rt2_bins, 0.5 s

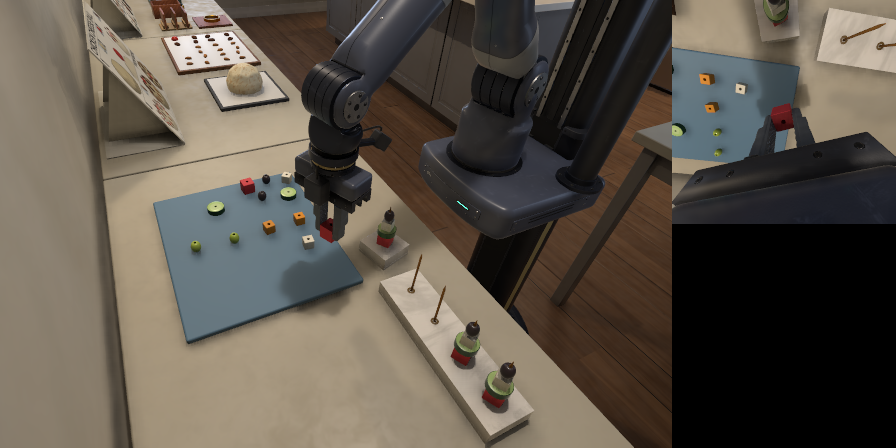R 489 111 143, 0 -1 -100, -42 91 -1, 26. Base. Camera 714 554 590, -35 -66 -66, -90 43 5

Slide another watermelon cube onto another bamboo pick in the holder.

0 84 190 140 129 128 139 202 128 128 128
